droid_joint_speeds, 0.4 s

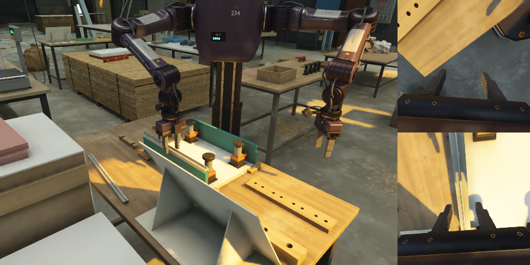R joints 80 34 -111 91 -64 -9 93, 461 -157 116, 0 0 -100, -81 59 0, 44. L joints 94 72 -123 99 -61 -3 -141, 412 404 152, 0 0 -100, -98 -22 0, 68. Torso joints 879. Base. Camera 1382 137 625, -89 -18 -42, -20 98 1

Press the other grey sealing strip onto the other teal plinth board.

[0.23, 0.39, -0.02, 0.26, -0.10, 0.10, -0.12, 0.60, 0.01, 0.00, 0.00, 0.01, -0.02, 0.00, 0.01, 0.38, -0.004, 0.000, 0.000, 0.000]
